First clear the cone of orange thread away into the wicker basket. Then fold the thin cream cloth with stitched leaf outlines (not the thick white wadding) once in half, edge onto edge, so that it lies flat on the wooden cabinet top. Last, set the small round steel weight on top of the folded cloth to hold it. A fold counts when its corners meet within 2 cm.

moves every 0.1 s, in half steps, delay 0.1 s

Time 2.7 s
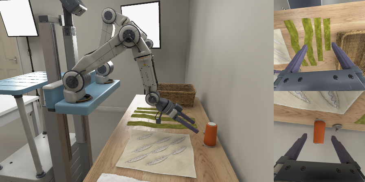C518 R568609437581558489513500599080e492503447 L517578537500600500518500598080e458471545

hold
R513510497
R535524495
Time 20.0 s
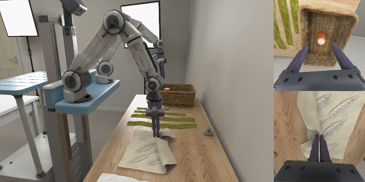C518 R518616429506600498402506520004e478490441 L549578582516599501495500600076e478479560

R407538521
R410542518498500497500
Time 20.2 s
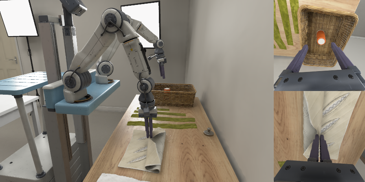C518 R512618431507600498402507520004e476488441 L549578582516599501495500600076e478479560

R421542517498500497490
R436536513
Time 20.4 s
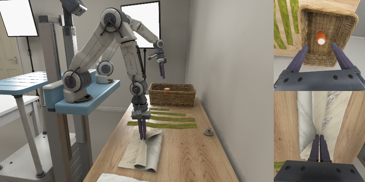C518 R503622433508600498402508520004e476488441 L549578582516599501495500600076e478479560

R459524510
R478514505
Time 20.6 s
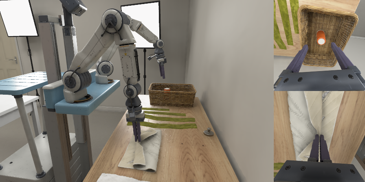C518 R498625434509600497402509520004e477490440 L549578582516599501495500600076e478479560

hold
hold
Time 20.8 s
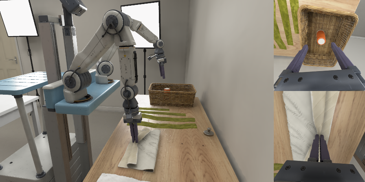C518 R496626434509600497402509520004e478490440 L549578582516599501495500600076e478479560

hold
hold
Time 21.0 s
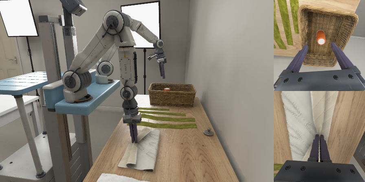C518 R495627434509600497402509520004e478491440 L549578582516599501495500600076e478479560

hold
hold
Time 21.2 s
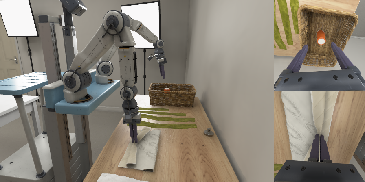C518 R495627434509600497402509520004e478491439 L549578582516599501495500600076e478479560

hold
hold
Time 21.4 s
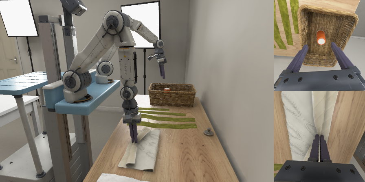C518 R495627434509600497402509520004e478491439 L549578582516599501495500600076e478479560

hold
hold
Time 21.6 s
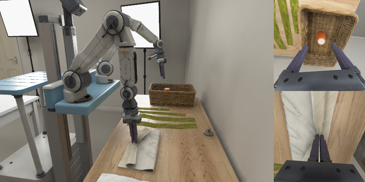C518 R495627434509600497402509520004e478491439 L549578582516599501495500600076e478479560

hold
hold
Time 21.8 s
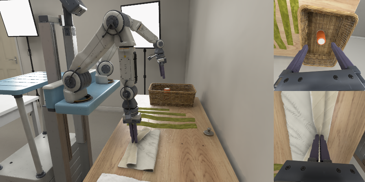C518 R495627434509600497402509520004e478491439 L549578582516599501495500600076e478479560

hold
hold
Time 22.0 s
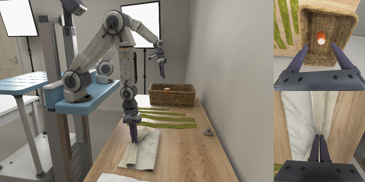C518 R495627434509600497402509520004e478491439 L549578582516599501495500600076e478479560

hold
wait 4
R500498500500500500519
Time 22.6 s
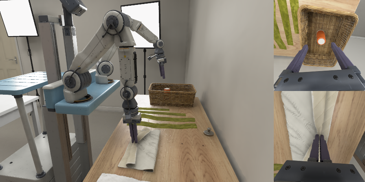C518 R495627434509600497402509520004e478491439 L549578582516599501495500600076e478479560

R500496500
R500494500
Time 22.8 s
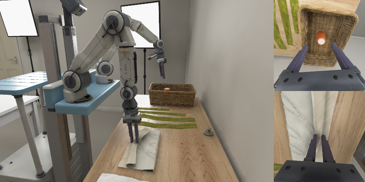C518 R495627434509600497402509520022e478491440 L549578582516599501495500600076e478479560

R500490500
R500480500
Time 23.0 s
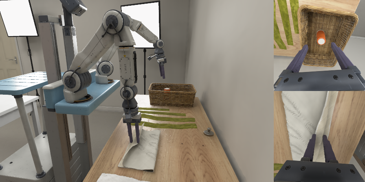C518 R495626434509600497402509520023e478490440 L549578582516599501495500600076e478479560

R502466499
R506448498
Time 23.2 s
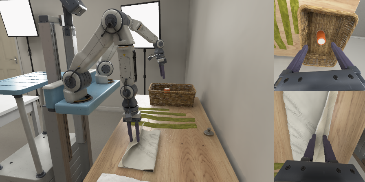C518 R495625434509600497402509520023e477489440 L549578582516599501495500600076e478479560

R517434496502502499500
R539422504505514496500
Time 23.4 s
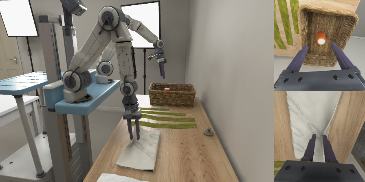C518 R495620434509600497402509520023e474487441 L549578582516599501495500600076e478479560

R561416513506530495500
R584422522509540493500
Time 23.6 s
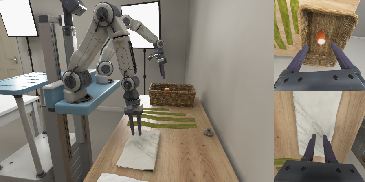C518 R499614434510599498403510523023e469483443 L549578582516599501495500600076e478479560

R599436528511546494504
R613460533512548493500
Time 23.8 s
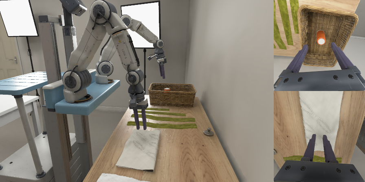C518 R505608436512599499407511535023e465480445 L549578582516599501495500600076e478479560

R621482534512550493506
R626500535512550493500
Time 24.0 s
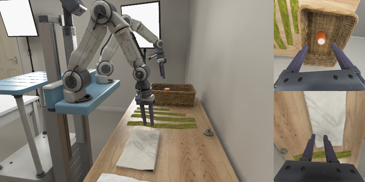C518 R514605439513599500412511547028e465480447 L549578582516599501495500600076e478479560

R627510534511550491503
R628514536511550491500
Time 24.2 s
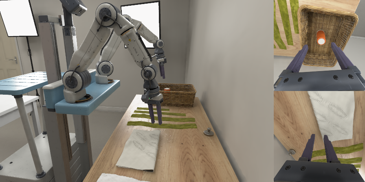C518 R524605441515599502420511559031e470483448 L549578582516599501495500600076e478479560

R630514534513550490503
R628514536513550490500
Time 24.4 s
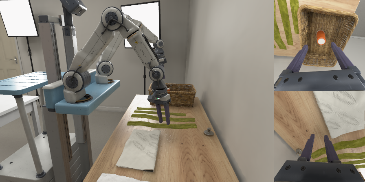C518 R534606444517598502429511570034e475486449 L549578582516599501495500600076e478479560

R627516534513550490500
R627516534511550491500
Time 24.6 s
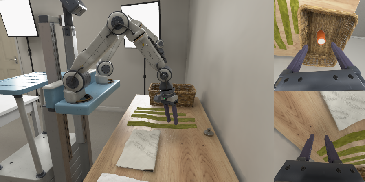C518 R545607447520598503440510579035e480490450 L549578582516599501495500600076e478479560

R629516533511550491505
R629514533511550491500
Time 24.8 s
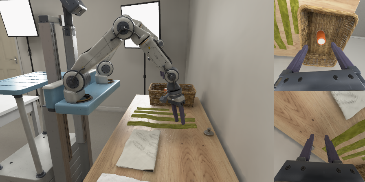C518 R555609449523597503451509587039e485495451 L549578582516599501495500600076e478479560

R629514533511550491503
R627514534511550491500
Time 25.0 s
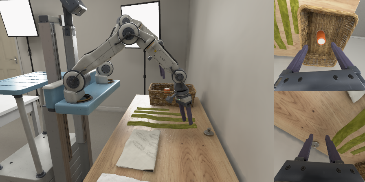C518 R565610452525597502464507593042e491501453 L549578582516599501495500600076e478479560

R626514533511550491500
R613514530511546491500
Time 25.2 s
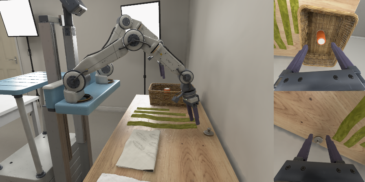C518 R575611455527596502477505597043e495507454 L549578582516599501495500600076e478479560

R597512525509540493500
R565508517505526493500
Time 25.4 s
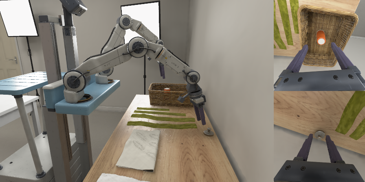C518 R584612457529596501490502599043e500515456 L549578582516599501495500600076e478479560

R536504510503514495500
hold
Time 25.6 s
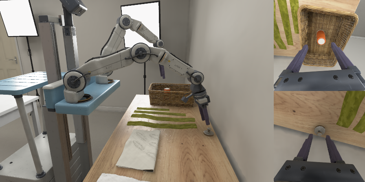C518 R589613458530595500497501600043e503521457 L549578582516599501495500600076e478479560

hold
hold
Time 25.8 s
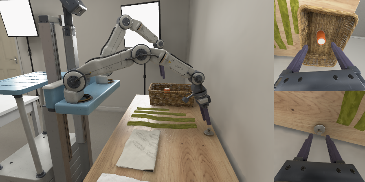C518 R590613459531595500499500600043e503523457 L549578582516599501495500600076e478479560

hold
R510528500
R518558501
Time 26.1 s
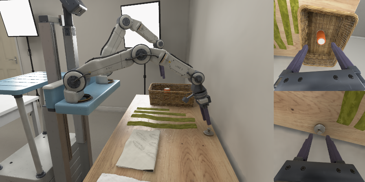C518 R590613459531595500499500600043e503523457 L549578582516599501495500600076e478479560

R524576501
R522572503501498502500
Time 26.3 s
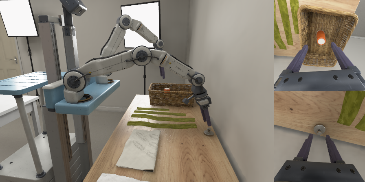C518 R592616459531595500499500600043e504526457 L549578582516599501495500600076e478479560

R517548502
R508526501500500500500
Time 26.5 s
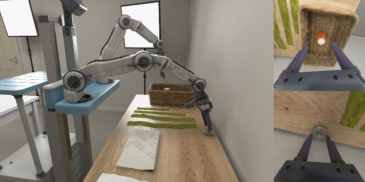C518 R594622459531595500498500600043e506533457 L549578582516599501495500600076e478479560

hold
R500502500500500500460
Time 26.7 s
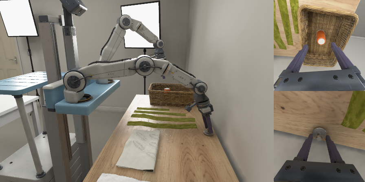C518 R595625459531595501498500600043e507537457 L549578582516599501495500600076e478479560

R500502500500500500460
R500500500500500500460
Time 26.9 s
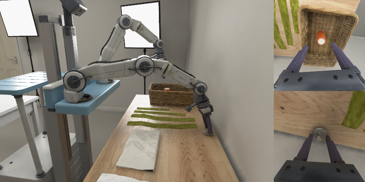C518 R595626459531595500498500600043e507537457 L549578582516599501495500600076e478479560

R500500500500500500480
hold
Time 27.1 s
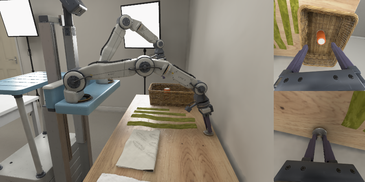C518 R595626459531595501498500600020e507537457 L549578582516599501495500600076e478479560

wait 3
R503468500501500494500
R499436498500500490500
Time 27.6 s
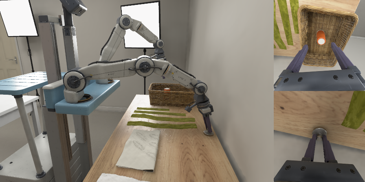C518 R595626459531595501498500600020e507537457 L549578582516599501495500600076e478479560

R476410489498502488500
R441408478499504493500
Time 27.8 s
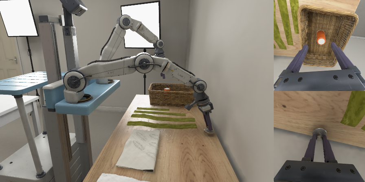C518 R595620459534594501498500600021e506533457 L549578582516599501495500600076e478479560

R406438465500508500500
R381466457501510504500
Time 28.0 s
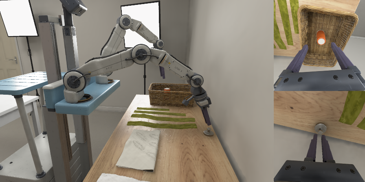C518 R590613457536593500499500600000e503523457 L549578582516599501495500600076e478479560

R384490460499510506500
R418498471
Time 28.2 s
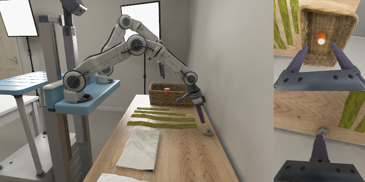C518 R581611453535594499502500600000e499513455 L549578582516599501495500600076e479479560

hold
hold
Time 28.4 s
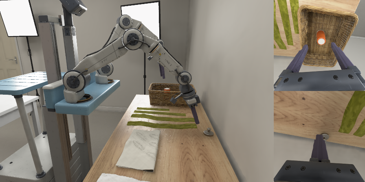C518 R574611451534594498504500600000e495506454 L549578582516599501495500600076e479479560

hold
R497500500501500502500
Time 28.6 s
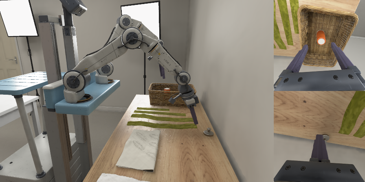C518 R573611451534594498504500600000e494505454 L549578582516599501495500600076e478479560

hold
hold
